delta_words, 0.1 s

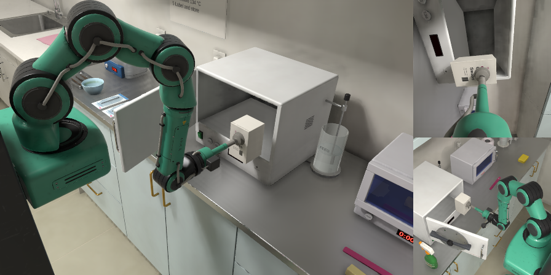R 113 592 886, 73 0 68, 0 -100 0, 0. Camera 804, 1 55 83, 100 -2 0

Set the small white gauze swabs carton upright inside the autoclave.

R right 14 up 1 away 47 ccw 1
